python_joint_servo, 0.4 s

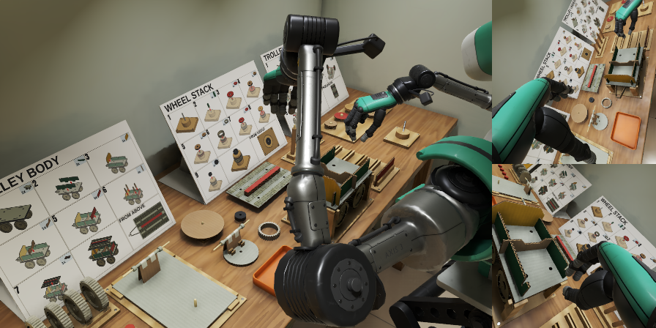R joints 48 54 -38 119 78 -58 -6, 479 -92 174, 10 24 -97, 56 79 25, 15, tips 16 32 125, 24 62 125, 6 62 125, -10 40 66, -21 39 60. L joints 107 95 -48 123 117 -95 9, 321 310 414, 0 0 -100, -87 50 0, 96, tips 15 12 123, 21 -106 124, 4 -106 125, -13 -107 122, -28 -104 102. Torso joints 233. Base. Camera -204 829 812, 66 -51 -55, -61 -79 1
right.servo_j([0.845, 0.945, -0.662, 2.081, 1.370, -1.019, -0.104])
right.gripper.move(0.015)
right.move_thumb(0.016, 0.032, 0.125)
right.move_index(0.024, 0.062, 0.125)
right.move_middle(0.006, 0.062, 0.125)
right.move_ring(-0.010, 0.040, 0.066)
right.move_little(-0.021, 0.039, 0.060)
left.servo_j([1.866, 1.651, -0.832, 2.154, 2.041, -1.653, 0.152])
left.gripper.move(0.096)
left.move_thumb(0.015, 0.012, 0.123)
left.move_index(0.021, -0.106, 0.124)
left.move_middle(0.004, -0.106, 0.125)
left.move_ring(-0.013, -0.107, 0.122)
left.move_little(-0.028, -0.104, 0.102)
torso.move(0.233)
base.move(0.000, 0.000, 0.000)

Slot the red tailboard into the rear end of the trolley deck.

right.servo_j([0.766, 1.073, -0.635, 2.194, 1.128, -1.003, 0.246])
right.move_thumb(0.016, 0.031, 0.124)
right.move_index(0.024, 0.061, 0.125)
right.move_middle(0.006, 0.063, 0.125)
